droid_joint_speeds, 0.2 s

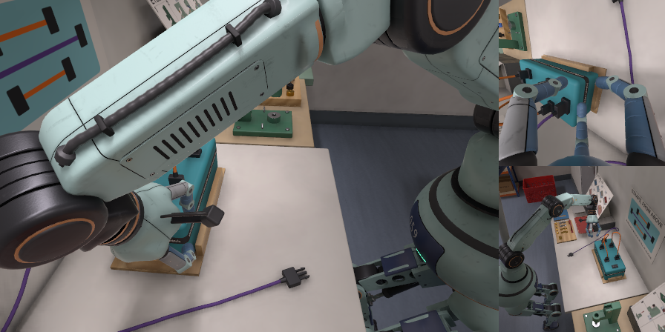R joints -30 46 60 -32 92 -25, 508 169 148, -12 -59 -80, 42 70 -58, 50, tips 0 -33 147, 28 16 147, -29 16 147. Torso joints 187. Base. Camera 374 465 499, 6 -79 -61, -100 -7 0

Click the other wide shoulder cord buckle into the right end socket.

[0.06, -0.04, 0.16, 0.31, 0.05, -1.11, 0.65, 0.000, 0.000, 0.000, 0.000, 0.000, 0.000, 0.000, 0.000, 0.000, 0.000, 0.000, 0.000, 0.00]
